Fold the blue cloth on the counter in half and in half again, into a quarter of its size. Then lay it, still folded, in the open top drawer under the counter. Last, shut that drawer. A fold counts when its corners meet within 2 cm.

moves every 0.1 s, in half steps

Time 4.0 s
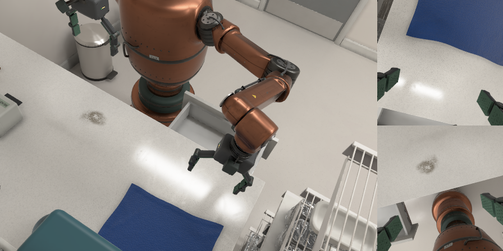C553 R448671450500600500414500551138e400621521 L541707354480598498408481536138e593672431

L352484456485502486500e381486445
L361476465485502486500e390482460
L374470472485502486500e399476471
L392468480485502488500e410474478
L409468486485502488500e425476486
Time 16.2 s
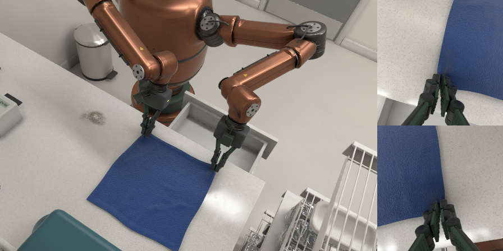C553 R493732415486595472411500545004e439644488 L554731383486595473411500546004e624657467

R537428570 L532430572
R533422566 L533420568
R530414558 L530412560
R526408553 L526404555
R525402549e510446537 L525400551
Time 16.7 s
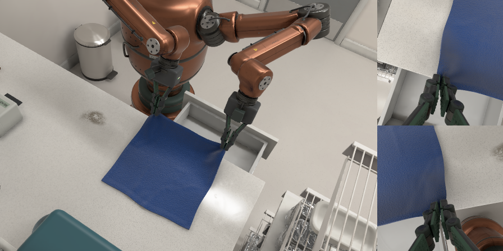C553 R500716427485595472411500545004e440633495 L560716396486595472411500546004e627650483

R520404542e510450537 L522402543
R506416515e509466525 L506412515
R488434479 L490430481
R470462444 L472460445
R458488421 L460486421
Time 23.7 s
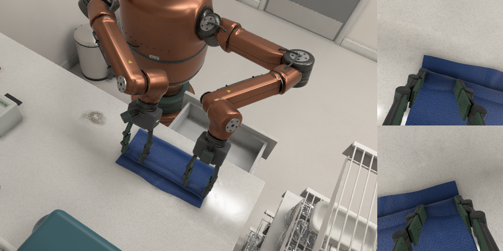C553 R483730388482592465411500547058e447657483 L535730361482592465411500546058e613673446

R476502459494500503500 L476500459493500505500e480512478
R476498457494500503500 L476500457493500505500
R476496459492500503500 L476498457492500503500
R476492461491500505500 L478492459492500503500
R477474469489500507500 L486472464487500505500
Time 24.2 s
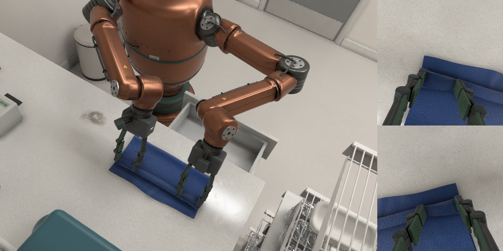C553 R478730380479590461412500547058e449663482 L531730352479590461411500546058e609676441

R480452482487500507500 L497448474487500507500
R494428517494500501500 L517428506494500503500
R508418553504500496500 L538416538504500496500
R521414583515500492500 L553416566515500492500
R528416596521500490500 L558416579521500490500
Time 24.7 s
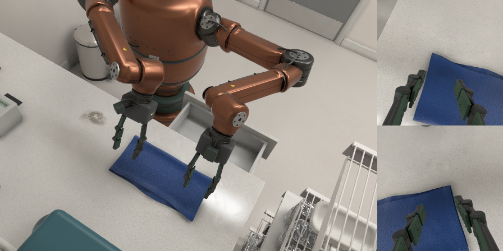C553 R479716386480590461412500547058e446653485 L536716356480590461411500546058e611671445

R530422594523500488500 L558422581523500488500
R529430586523500488500 L550430574523500488500
R520450560519500492500 L534452554519502490500
L519474530
R504490515
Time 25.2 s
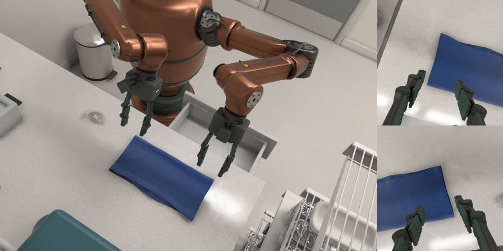C553 R483705399485595472411500547058e442644489 L544705367485595472412500547058e614666449

R502498504502500498500
hold
hold
hold
R479492524502500498500 L479502508502500498478
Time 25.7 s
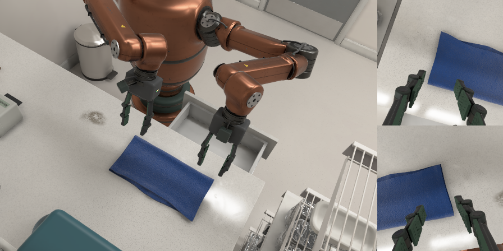C553 R483705399486595473411500546058e442644489 L544705368485595473412500547058e613666449

R458484550504500498500 L456504517
R433474575506502497500e409442542 L429506526504500496500
R420472592509502495500e393438555 L412506533506500497500
R415468601509502495500 L404510536509502495500
R410470605511502495500 L402510536
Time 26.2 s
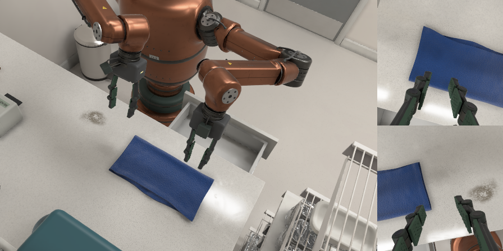C553 R470701415488596476412501547058e425634497 L530707373487596477412500547036e607669441

R408468609511502495500 L399512537507502495500
R408468609511502495500 L401510538507502495500e433514448
R408466609513502495500 L401510538509502495500e429512450
R408468609513504495500 L402510536508502497500
R408468609513504495500e408480589 L402510536508502497500
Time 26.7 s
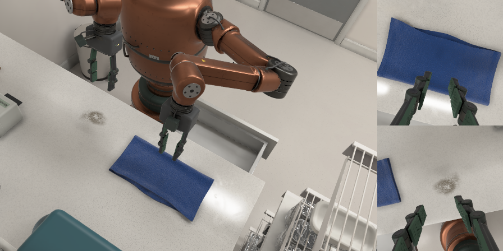C553 R452694436491598482413501549058e403627512 L510709380490598482412500548036e594673431

R408468609513504495500e411484593 L401512538508502497500
R408466609511502495500e417490596 L399510537508502497500
R410468607511502495500e419498596 L401510538507502495500
R410468607511502495500e425502596 L402510536507502495500
R412470603511502495500e431506595 L404510536506502497500e416494475
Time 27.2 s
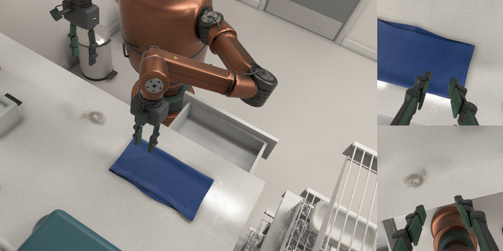C553 R434688457494599488413501550058e386625532 L490712387494599487413501549036e577675423

R421472594510502497500e444508586 L414510533506502497500e428482482
R435476579510502497500e456508572 L429508526506502499500e439482487
R458484552 L454504517
R477492528 L477502510502500500500
hold
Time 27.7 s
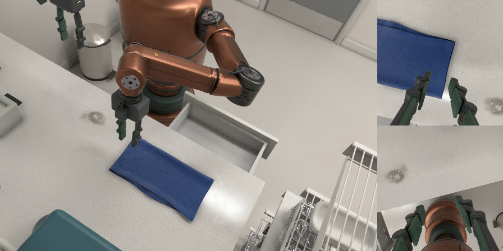C553 R423684469496600492414501551058e377626546 L479713392495599491413500550036e566673420

hold
hold
L490530499497500494500
L482562496492502485500
L478592496490502483500
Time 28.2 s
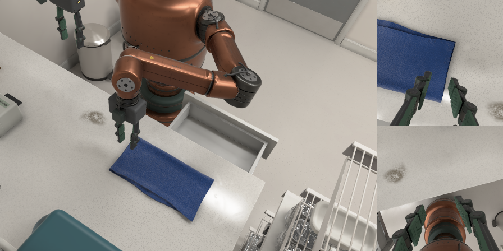C553 R423684470496600493414500551058e377626546 L477718391499599488414505550036e563674420

L479598494490502485500
L486586496493500489500
L494566499
L500542502
hold
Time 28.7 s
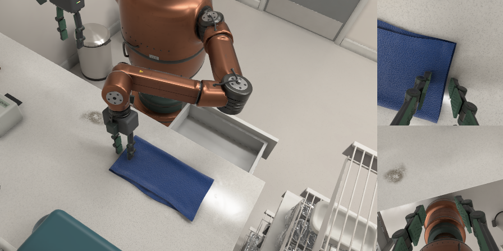C553 R423684470496600493414500551058e377626546 L475733390505599485414512550036e559681418

L500508502
hold
hold
L500502500500500500464
hold
hold
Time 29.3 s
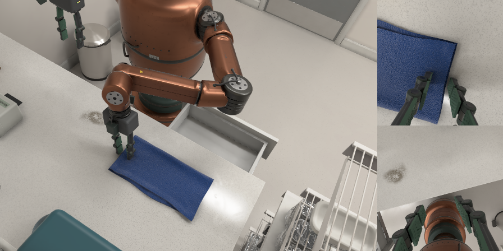C553 R423684470496600493414500551058e377626546 L475733391505599485414513550031e559682418

hold
L500504502
hold
L500506500
hold
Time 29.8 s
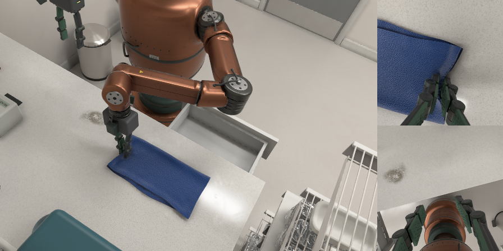C553 R423684470496600493414500551058e377626546 L475733391505599484414513550007e559682418

hold
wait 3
L511480493503500506500
L524454486507500511500
L541426476510498515500
L556406470512498517500
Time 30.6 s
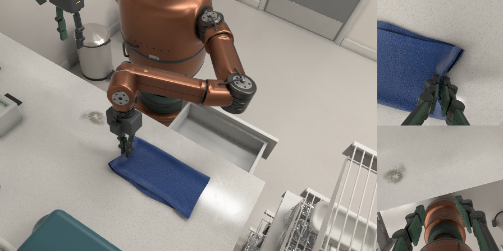C553 R423684470496600493414500551058e377626546 L478728389501599487414507550006e563680419

L568402463514498522500
L577406458514498524500
L586416453513496526500
L592424448513496526500
L599440444514496524500
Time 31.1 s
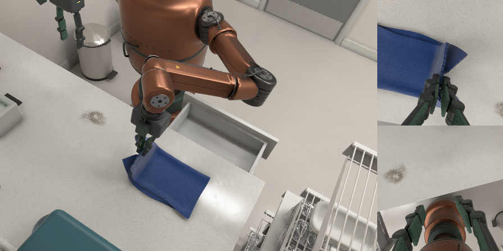C553 R423684470496600493414500551058e377626546 L493710380485599496413489548006e577674423

L603456443514498522500
L599472444512498519500
L586484451508498517500e542494523
L558490468
L532496483
